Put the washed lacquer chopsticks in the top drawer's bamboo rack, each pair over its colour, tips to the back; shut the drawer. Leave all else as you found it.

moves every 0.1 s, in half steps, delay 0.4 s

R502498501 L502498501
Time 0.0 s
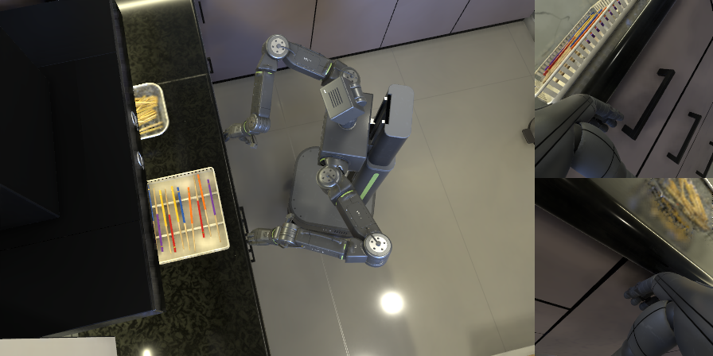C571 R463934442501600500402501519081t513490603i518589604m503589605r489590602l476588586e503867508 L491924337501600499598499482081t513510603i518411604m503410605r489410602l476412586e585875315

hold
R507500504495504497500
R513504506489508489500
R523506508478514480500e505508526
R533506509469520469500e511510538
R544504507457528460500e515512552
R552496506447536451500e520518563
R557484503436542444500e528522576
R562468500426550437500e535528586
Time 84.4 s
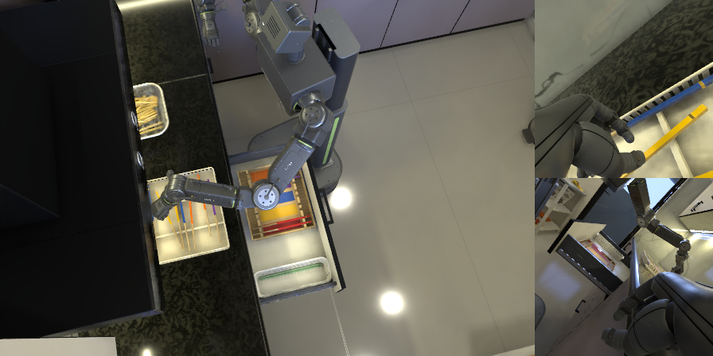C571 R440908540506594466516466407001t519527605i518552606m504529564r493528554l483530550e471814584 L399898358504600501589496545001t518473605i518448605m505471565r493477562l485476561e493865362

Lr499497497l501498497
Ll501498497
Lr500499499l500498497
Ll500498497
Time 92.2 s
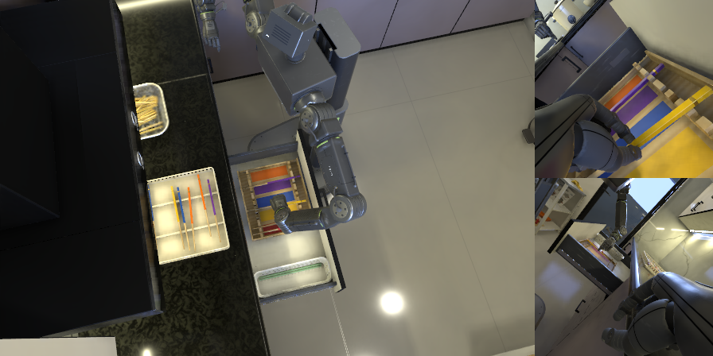C571 R440908540506594466516466407001t519527605i518552606m504529564r493528554l483530550e471814584 L509949374497600508522509403000t517467605i518451606m505471564r492472555l483470549e560853347

L503518497
L502516499
L502514499
hold
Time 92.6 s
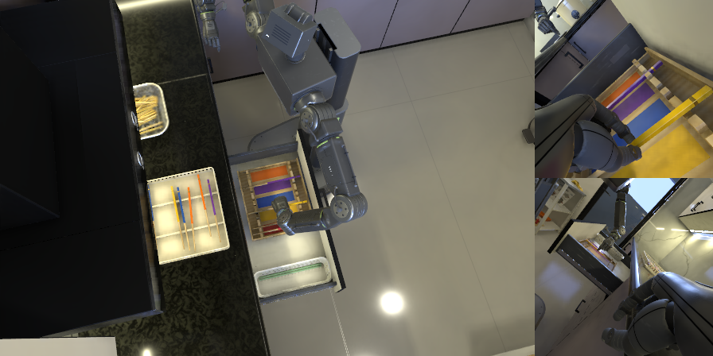C571 R440908540506594466516466407001t519527605i518552606m504529564r493528554l483530550e471814584 L510951373497600508527509404000t517467605i518451606m505471564r492472555l483470549e560853347

hold
hold
hold
Lt505510500i500496500
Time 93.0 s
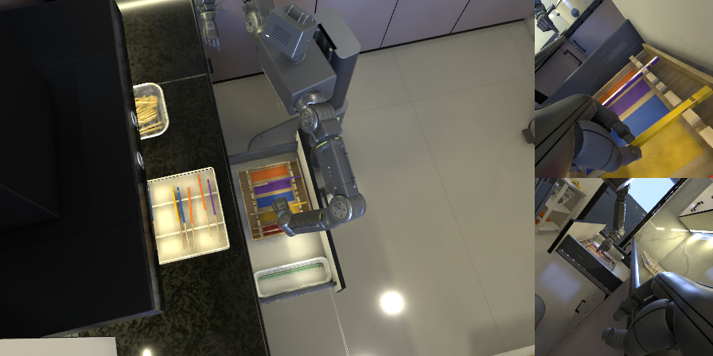C571 R440908540506594466516466407001t519527605i518552606m504529564r493528554l483530550e471814584 L510953373497600508527509404000t517467605i518451606m505471564r492472555l483470549e560855347

Lt509514499i500494500
Lt511513498i500493500
Lt501504500i500498500
Lt495497501i500502500
Lt493495501
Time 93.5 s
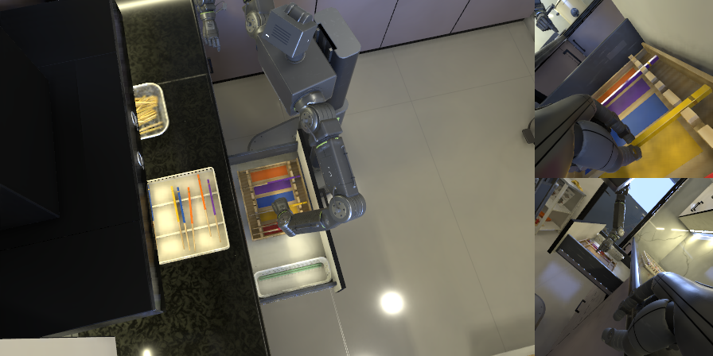C571 R440908540506594466516466407001t519527605i518552606m504529564r493528554l483530550e471814584 L510954373497600508527509404000t518468605i518450606m505471564r492472555l483470549e560855347

Lt496496501
Lt498497500
hold
hold
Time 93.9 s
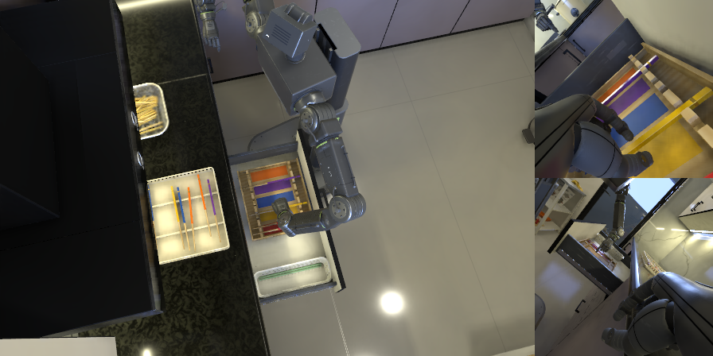C571 R440908540506594466516466407001t519527605i518552606m504529564r493528554l483530550e471814584 L510954372497600508527509404007t523478604i518446606m505471564r492472555l483470549e560855347

L500488500500498500500
L497472500500496500500
L487448497498490501500
L478428495498484501500
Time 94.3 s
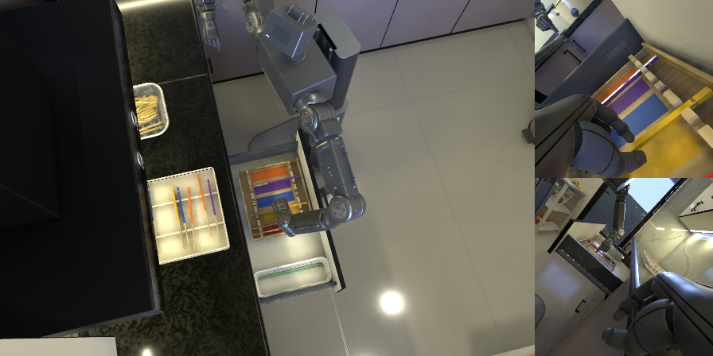C571 R440908540506594466516466407001t519527605i518552606m504529564r493528554l483530550e471814584 L510954372497600508527509404002t519473605i518448606m505471564r492472555l483470549e560855347

L458410491497472500500
L442398486499462498500
L431394482499454498500
L425392479499450498500
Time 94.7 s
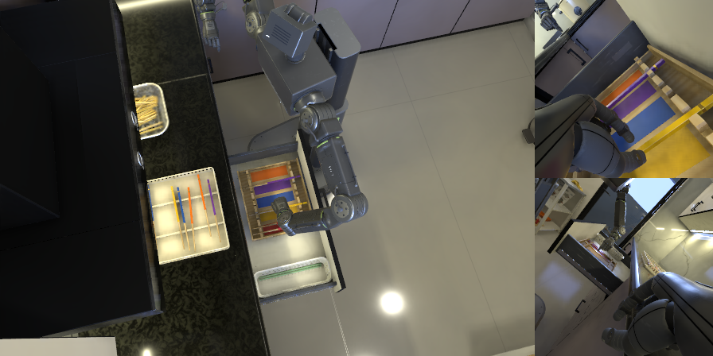C571 R440908540506594466516466407001t519527605i518552606m504529564r493528554l483530550e471814584 L509949372497600507530508405001t519473605i518448606m505471564r492472555l483470549e561853347

L421392477497448497500
L418392477497448497500
L413394474497446497500
L407394473499446498500
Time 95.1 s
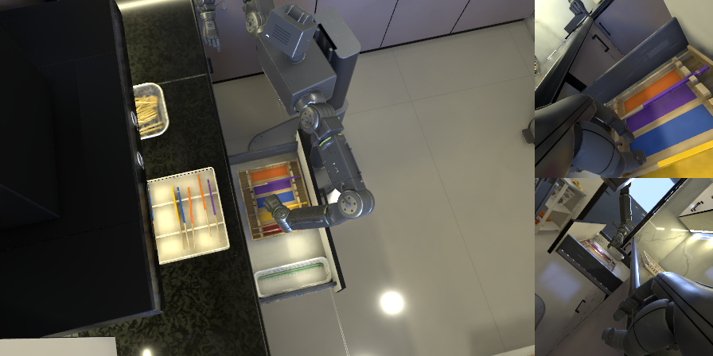C571 R440908540506594466516466407001t519527605i518552606m504529564r493528554l483530550e471814584 L501933370496600505548506413001t519473605i518448606m505471564r492472555l483470549e565844347

L400398474497446497500
L391404476497448497500
L386414476497446497500
L382424474499446498500
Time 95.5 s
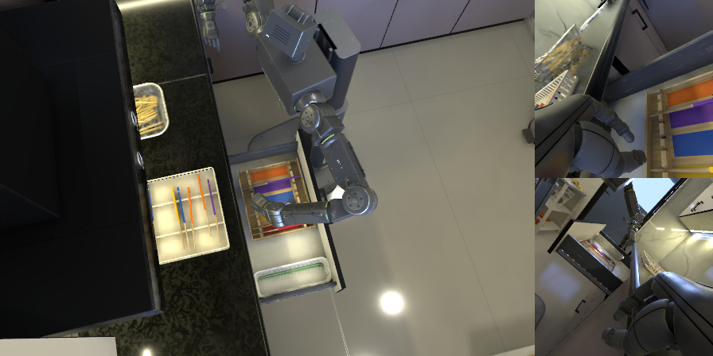C571 R440908540506594466516466407001t519527605i518552606m504529564r493528554l483530550e471814584 L488916366498600502571503430001t519473605i518448606m505471564r492472555l483470549e567839348

L379438474499446498500e414542481
L374450475499446498500
L373466479497446497500
L371480483497446497500
